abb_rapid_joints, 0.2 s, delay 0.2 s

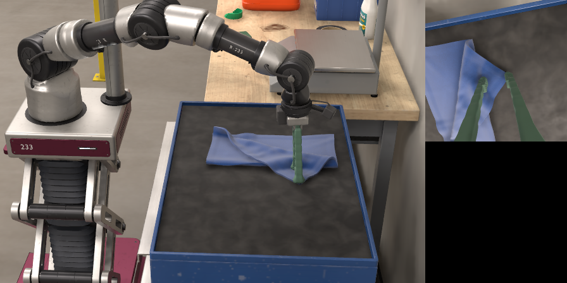R joints -57 60 21 51 -19 68 -18, 327 652 980, 0 7 -100, 100 4 0, 43. Torso joints 228. Camera 1754 523 1889, -86 -4 -51, -5 100 0
MoveAbsJ [-57.5,59.9,21.1,50.9,-19.0,67.5,-17.8], vmax, fine, tool0;
g_MoveTo 42.5;
Set_torso [227.6];

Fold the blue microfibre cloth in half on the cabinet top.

MoveAbsJ [-57.7,59.7,21.2,52.0,-19.0,66.7,-17.3], vmax, fine, tool0;
g_MoveTo 27.2;
